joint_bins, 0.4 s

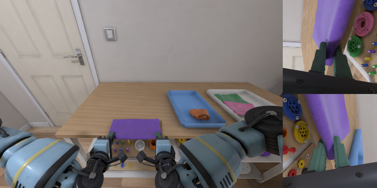R joints 124 21 -121 128 5 -100 30, 523 -78 771, 94 1 -34, 34 0 94, 14. L joints 125 34 -125 134 -2 -94 28, 524 142 771, 94 -2 -34, -34 0 -94, 14. Torso joints 264. Base. Head 0 32. Camera 246 0 1186, 85 0 -53, 0 -100 0

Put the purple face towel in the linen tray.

138 131 134 133 139 130 124 23 137 132 136 133 140 130 121 23 128 128 128 128 128 128
